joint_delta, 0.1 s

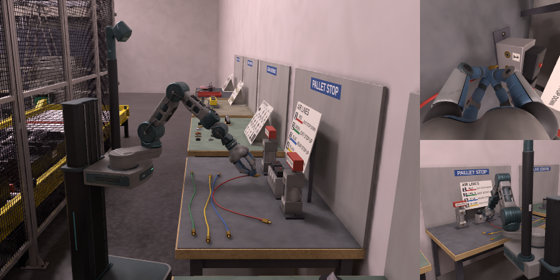R joints -51 58 28 108 -6 5 38, 711 93 71, 64 2 -77, 57 -69 45, 6, tips 0 -15 157, 7 0 156, 0 10 158, -9 0 158. Torso joints 578. Base. Camera 891 -1670 670, -21 95 -24, 97 22 1

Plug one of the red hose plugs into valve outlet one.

R499500501501500497499494t500523486i469500475m500464473r537500471 B500500500
